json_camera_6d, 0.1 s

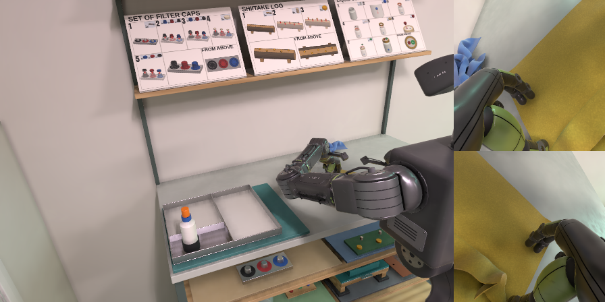R 647 161 1177, 10 90 42, 45 -42 79, 71, tips 15 4 124, 24 90 125, 6 90 126, -10 40 66, -21 39 60. L 475 123 1302, 9 90 42, -71 36 -61, 58, tips 15 -10 124, 24 -84 126, 6 -83 125, -10 -41 65, -21 -39 59. Base. Camera 699, -9 -91 -41
{"right": {"position": [0.647, 0.161, 1.177], "rotation": [-0.888, -0.113, 0.446, 0.449, -0.416, 0.791], "gripper": 0.071, "thumb": [0.015, 0.004, 0.124], "index": [0.024, 0.090, 0.125], "middle": [0.006, 0.090, 0.126], "ring": [-0.010, 0.040, 0.066], "little": [-0.021, 0.039, 0.060]}, "left": {"position": [0.475, 0.123, 1.302], "rotation": [0.698, 0.242, -0.674, -0.710, 0.357, -0.607], "gripper": 0.058, "thumb": [0.015, -0.010, 0.124], "index": [0.024, -0.084, 0.126], "middle": [0.006, -0.083, 0.125], "ring": [-0.010, -0.041, 0.065], "little": [-0.021, -0.039, 0.059]}, "base": [0.000, 0.000, 0.000]}

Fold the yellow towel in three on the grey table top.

{"right": {"position": [0.647, 0.164, 1.178], "rotation": [-0.888, -0.110, 0.447, 0.450, -0.417, 0.790], "gripper": 0.072, "thumb": [0.015, 0.004, 0.124], "index": [0.024, 0.089, 0.125], "middle": [0.005, 0.090, 0.126], "ring": [-0.010, 0.040, 0.065], "little": [-0.021, 0.039, 0.060]}, "left": {"position": [0.475, 0.126, 1.303], "rotation": [0.698, 0.240, -0.675, -0.710, 0.358, -0.607], "gripper": 0.016, "thumb": [0.017, -0.040, 0.119], "index": [0.023, -0.070, 0.124], "middle": [0.005, -0.069, 0.122], "ring": [-0.010, -0.041, 0.063], "little": [-0.020, -0.039, 0.056]}, "base": [0.000, 0.000, 0.000]}
